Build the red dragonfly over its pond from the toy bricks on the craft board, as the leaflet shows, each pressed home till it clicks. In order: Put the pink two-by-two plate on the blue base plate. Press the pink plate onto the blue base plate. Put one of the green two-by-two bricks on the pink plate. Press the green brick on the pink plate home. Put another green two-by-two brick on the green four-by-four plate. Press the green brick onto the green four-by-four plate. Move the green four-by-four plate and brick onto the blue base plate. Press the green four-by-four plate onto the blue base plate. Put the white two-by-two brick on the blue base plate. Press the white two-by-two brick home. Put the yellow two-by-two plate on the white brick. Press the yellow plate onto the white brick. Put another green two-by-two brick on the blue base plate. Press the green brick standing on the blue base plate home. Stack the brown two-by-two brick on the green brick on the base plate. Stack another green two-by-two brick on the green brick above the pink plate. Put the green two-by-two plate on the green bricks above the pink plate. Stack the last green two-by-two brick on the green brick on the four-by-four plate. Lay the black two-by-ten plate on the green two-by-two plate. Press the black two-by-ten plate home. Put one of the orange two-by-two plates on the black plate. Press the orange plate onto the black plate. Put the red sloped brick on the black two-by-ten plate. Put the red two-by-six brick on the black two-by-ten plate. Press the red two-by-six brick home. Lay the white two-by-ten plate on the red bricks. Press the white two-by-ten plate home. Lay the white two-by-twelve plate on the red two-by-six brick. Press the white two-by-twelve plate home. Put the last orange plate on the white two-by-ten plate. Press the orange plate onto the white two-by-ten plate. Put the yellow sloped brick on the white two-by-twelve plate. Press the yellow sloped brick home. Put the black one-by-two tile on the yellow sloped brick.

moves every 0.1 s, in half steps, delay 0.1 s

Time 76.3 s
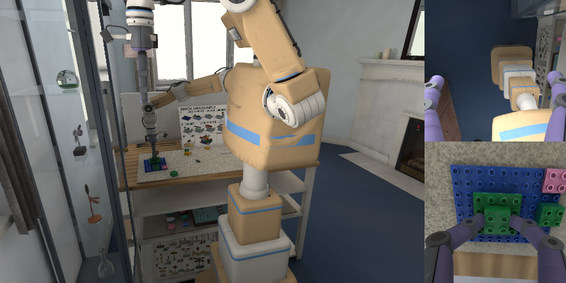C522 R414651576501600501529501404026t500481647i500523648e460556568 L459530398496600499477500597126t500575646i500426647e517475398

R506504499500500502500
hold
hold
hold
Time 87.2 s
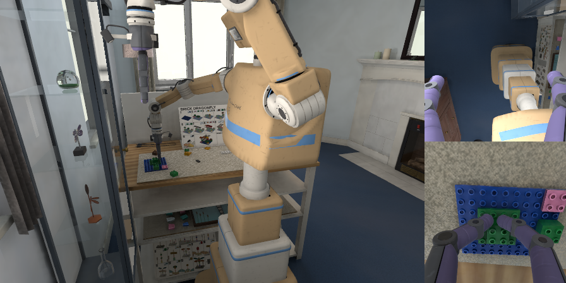C522 R420651579500600501529501404004t500490646i500510647e466554578 L460530398496600499477500597126t500575646i500426647e517475398

R504494497
R502478498
R495464495
R471468490
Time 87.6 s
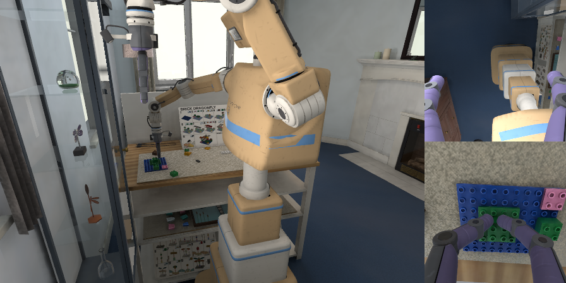C522 R419649579500600501529501404004t500490646i500510647e466553578 L459530399496600499477501597126t500575646i500426647e517475398

R454486483
R449508482
R461526488
R474528491
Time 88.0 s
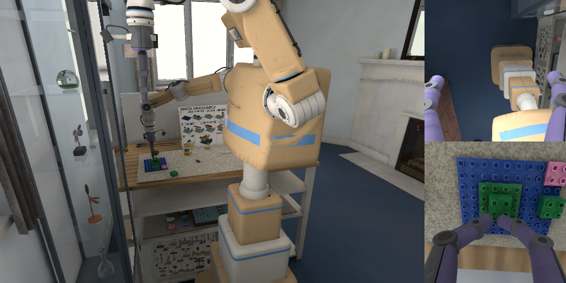C522 R410648576500600500529500404004t500490646i500510647e459554566 L459530398496600499477501597126t500575646i500426647e517475398

R484522493
R500520498
R506518501500500502500
R506514499
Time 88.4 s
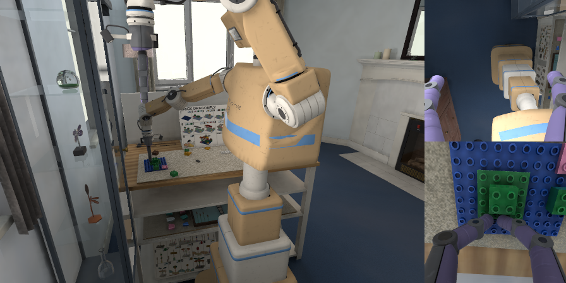C522 R407654576500600501529501404003t500490646i500510647e456563552 L460530399496600498477501597126t500575646i500426647e517475399

R506512499
R506516499
R506520499
R508518498
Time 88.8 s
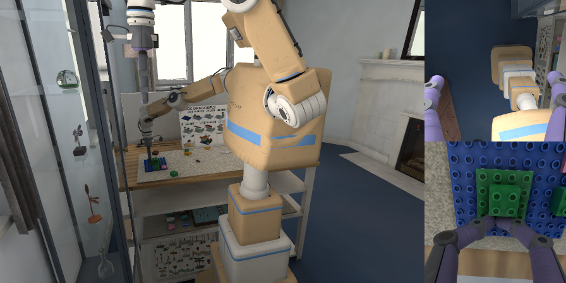C522 R406656576499600501529501404000t500493644i500508645e457565552 L460530398496600499477500597126t500575646i500426647e517475399

hold
R510500500
R513482501
R513474501
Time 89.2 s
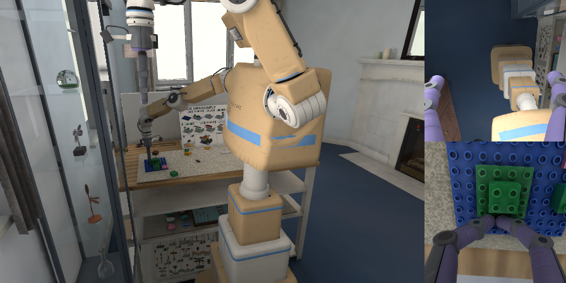C522 R406655575499600501529501404002t500491645i500509646e457565552 L459531398496600499477500597126t500575646i500426647e517475399

R510474500
R509482496
hold
hold
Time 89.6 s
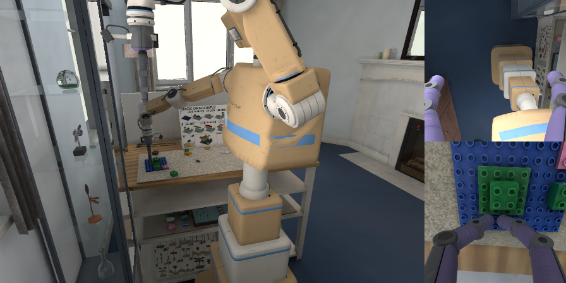C522 R407652576499600501529501404004t500490646i500510647e456562553 L460530398496600498477501597126t500575646i500426647e517475399

R505494497
hold
hold
R512478498e499480516
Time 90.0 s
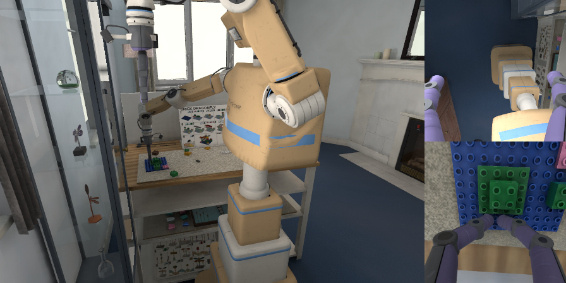C522 R407652576500600501529501404004t500490646i500510647e456562553 L459530399496600499477501597126t500575646i500426647e517475399

R522466497e504460550
R542466497e525452599
R560476496
R565492497
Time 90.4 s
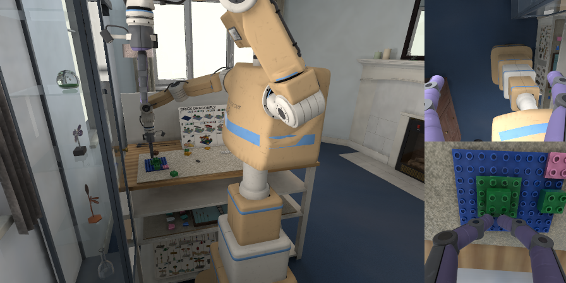C522 R411647576499600501529501404004t500490646i500510647e458555565 L459530398496600499477501597126t500575646i500426647e517475398

R561514498500500500500
R542526497
R522530497
R510526498
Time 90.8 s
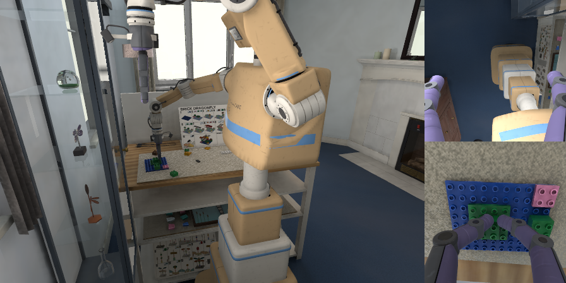C522 R421651576499600502529502404004t500490646i500510647e467553579 L460530398496600499477500597126t500575646i500426647e517475398

R506518499
R502512500
R504512499
R505514497
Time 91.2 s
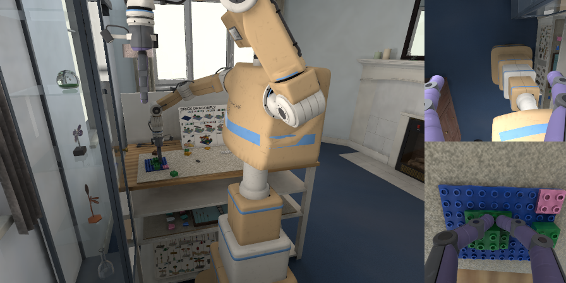C522 R421655576499600501529502404001t500491646i500508646e467556578 L460530398496600499477501597126t500575646i500426647e517475398

R506518499
R504518499
R504514499
R506500499
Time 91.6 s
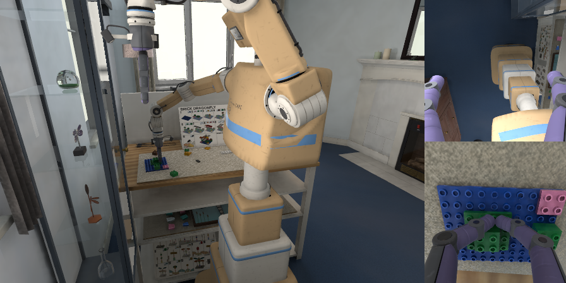C522 R421656576499600501529501404000t500492645i500508645e466557577 L460530398496600499477500597126t500575646i500426647e517475399

R506484499
R504478499
R504478497
hold
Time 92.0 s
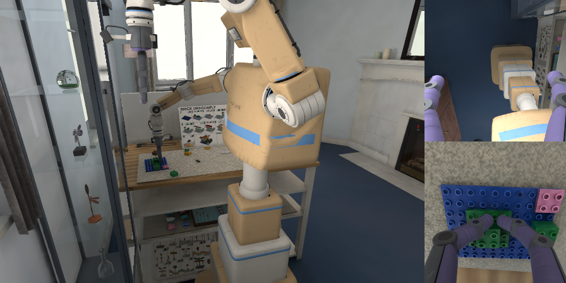C522 R421653576499600501529501404003t500490646i500510647e467555578 L459530399496600498477501597126t500575646i500426647e517475399

R504490497
R504494499
hold
Rt500497500i500503500
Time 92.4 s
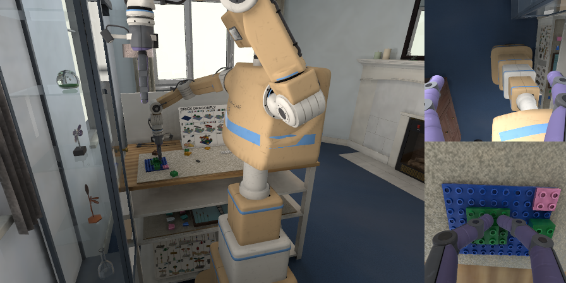C522 R421652576499600501529501404004t500490646i500510647e467555579 L460530398496600499477500597126t500575646i500426647e517475398

R519488494t500485500i500515500
R538478488500498500500t500480500i500520500
R564478483500494500500
R585486476500490500500t500493500
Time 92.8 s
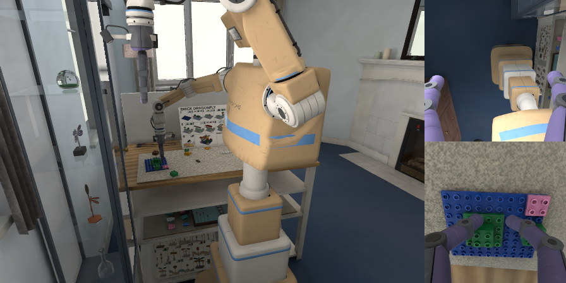C522 R426650574499600502530502405034t500473646i500524647e470553583 L459530398496600499477501597126t500575646i500426647e517475398

R599492473500490498500
R605494472500490498500
R597496474498490498500
R589496477498492498500
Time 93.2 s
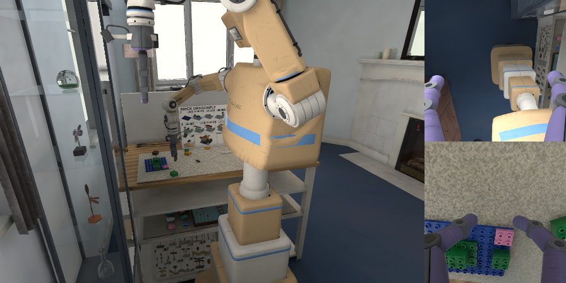C522 R446649569499600502537502407044t500470646i500530647e481550592 L460530398496600499477500597126t500575646i500426647e517475398

R572496481500494498500
R554496485500494498500
R533498491
hold
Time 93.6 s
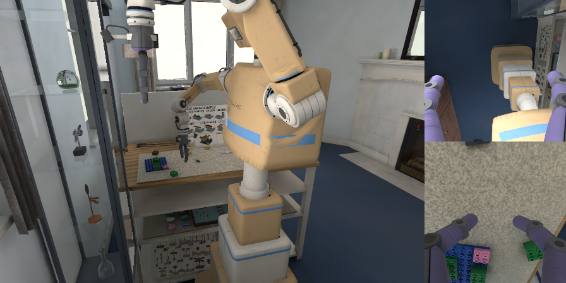C522 R459648566499600502541502409044t500470646i500530647e487549597 L460530398496600499477500597126t500575646i500426647e517475398

hold
hold
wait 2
R500498498
R498498498
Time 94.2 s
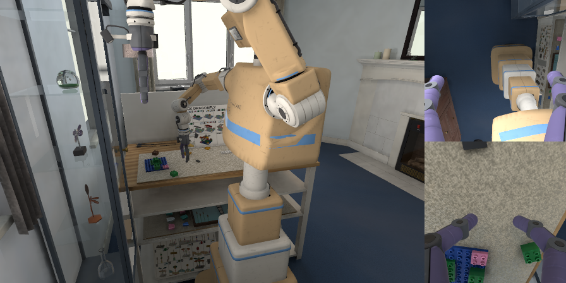C522 R460648566500600501541501409044t500470646i500530647e488549597 L460530398496600499477501597126t500575646i500426647e517475398

R498498498
hold
hold
hold
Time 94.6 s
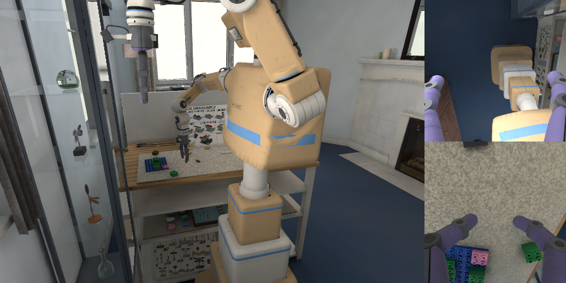C522 R459649566500600501541501409044t500470646i500530647e487549597 L460530398496600499477501597126t500575646i500426647e517475398

B499500500
B494500500
B488500500
B481500500
B473500500
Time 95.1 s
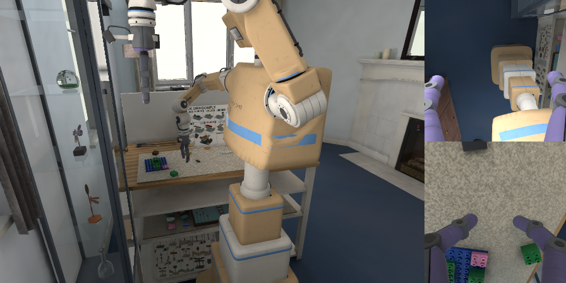C522 R461649566500600501541501409044t500470646i500530647e490549597 L461531399496600499477501597126t500575646i500426647e519475399

B466501500
B460501500
B454500500
B447500500
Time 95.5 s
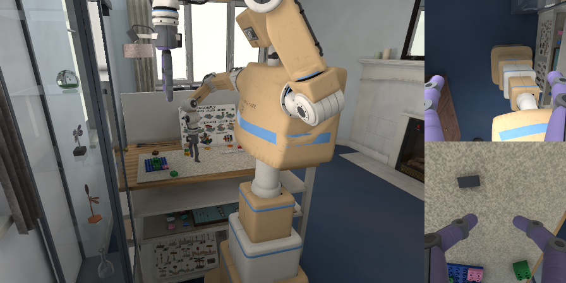C522 R474649569500600501541501409044t500470646i500530647e503549600 L475530402496600499477500597126t500575646i500426647e532475401

B443501501
B439501501
B434501500
B430501500
